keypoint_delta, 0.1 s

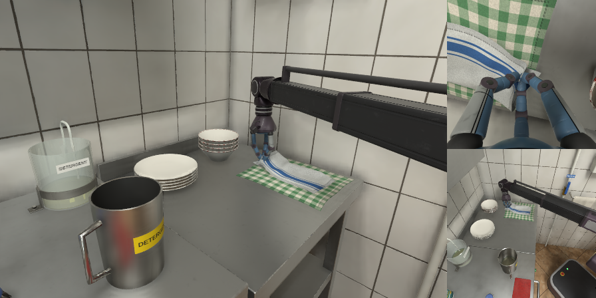R 151 362 915, 4 100 -8, -51 9 85, 0, tips 0 -12 147, 5 2 149, -5 3 150. Camera 1254, 1 35 94, 100 -2 0

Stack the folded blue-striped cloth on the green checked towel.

R496500508503500501494500512t500513493i481490487m520489486
